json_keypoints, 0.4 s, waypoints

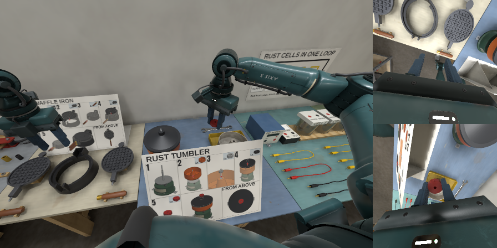R 441 -226 298, 0 -1 -100, 89 46 -1, 31. L 499 305 286, 1 0 -100, -1 -100 0, 50. Base. Head -16 41. Camera 110 -23 618, 73 -21 -66, -27 -96 0
{"right": {"points": [441.4, -225.4, 418.4, 418.5, -237.7, 298.5, 463.6, -214.4, 298.2]}, "left": {"points": [498.1, 305.5, 406.4, 498.5, 270.3, 286.5, 498.9, 340.4, 286.4]}, "base": [0.0, 0.0, 0.000], "head": [-0.278, 0.715]}

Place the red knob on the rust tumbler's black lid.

{"right": {"points": [491.4, -137.1, 418.8, 488.6, -147.5, 298.8, 495.4, -128.4, 298.7]}, "left": {"points": [498.1, 305.8, 406.2, 498.5, 270.5, 286.3, 498.9, 340.6, 286.1]}, "base": [-0.1, 0.1, 0.000], "head": [-0.278, 0.713]}
